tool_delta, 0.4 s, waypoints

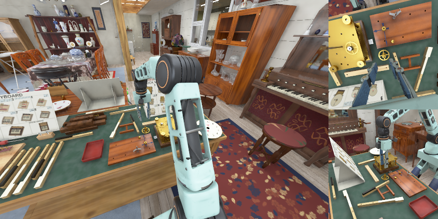R -132 466 572, 0 100 0, -93 0 -38, 42. Base. Camera 602, 0 58 81, 100 0 0

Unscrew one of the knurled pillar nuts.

R509446472500500501501 B500500500
